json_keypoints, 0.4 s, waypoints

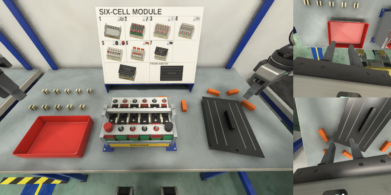R 411 -388 121, 0 1 -100, -43 90 1, 39. L 319 342 217, 0 0 -100, -17 -99 0, 36. Base. Head 0 49. Camera 118 0 432, 66 0 -75, 0 -100 0
{"right": {"points": [411.4, -388.7, 240.5, 423.8, -414.6, 120.3, 398.5, -361.3, 120.7]}, "left": {"points": [318.6, 342.4, 337.5, 314.3, 314.7, 217.5, 323.8, 369.8, 217.5]}, "base": [0.0, 0.0, 0.000], "head": [0.000, 0.851]}

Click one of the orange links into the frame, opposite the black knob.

{"right": {"points": [439.0, -457.3, 203.5, 455.7, -481.4, 83.4, 423.0, -432.3, 83.5]}, "left": {"points": [318.7, 342.4, 337.3, 314.4, 314.7, 217.3, 323.8, 369.8, 217.3]}}
